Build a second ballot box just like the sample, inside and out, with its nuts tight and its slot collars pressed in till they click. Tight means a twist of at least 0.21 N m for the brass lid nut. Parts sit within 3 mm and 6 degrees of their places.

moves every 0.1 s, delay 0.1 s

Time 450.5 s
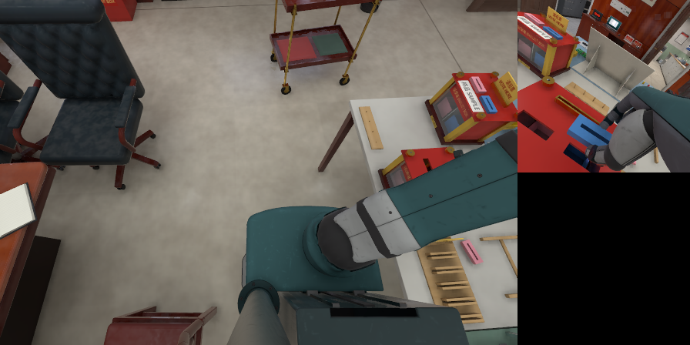C566 R655663312502598521600496509016t515526624i515568625m507545563e583538280 E500566

hold
hold
hold
hold
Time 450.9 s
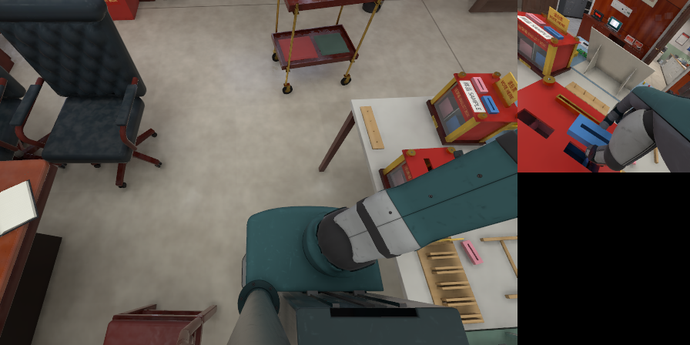C566 R655663312502598520600496509016t515526624i515568625m507545563e583538280 E500566

R500505499 B500500500
R499511499
R499518498501501499500
R499521497
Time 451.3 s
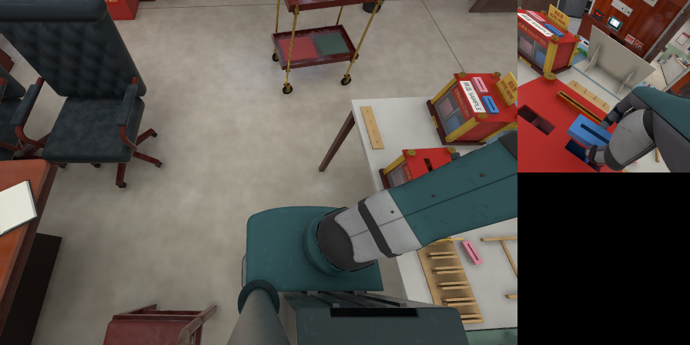C566 R655668311503598521600496508016t515526624i515568625m507545563e587540281 E500566

R499518498
R500512499500500499500
R500506499
hold
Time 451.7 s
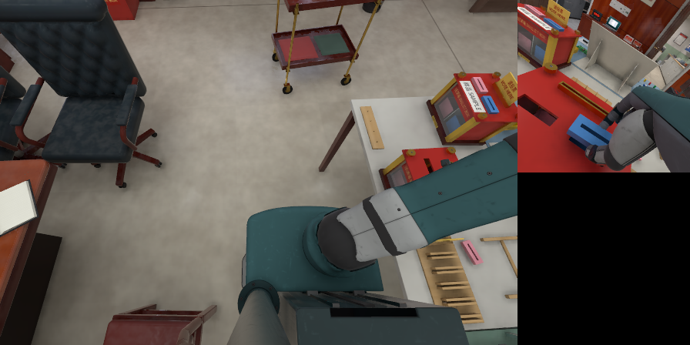C566 R654673310504598521600494508016t515526624i515568625m507545563e591543282 E500566

hold
hold
R500503500
R500507500500501501500
R500509500
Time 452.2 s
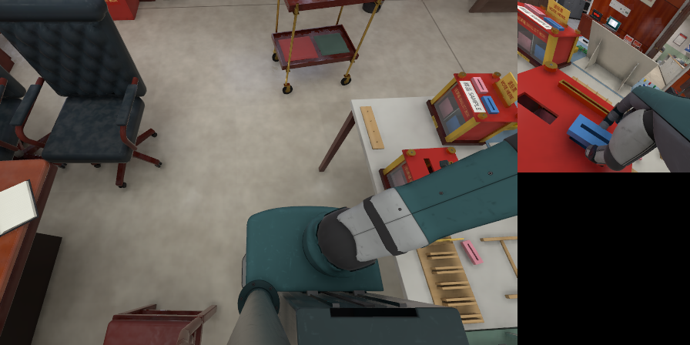C566 R654675310503598521600495507016t515526624i515568625m507545563e592544282 E500566

R500508500
R500505501500500500500
R500503501
hold
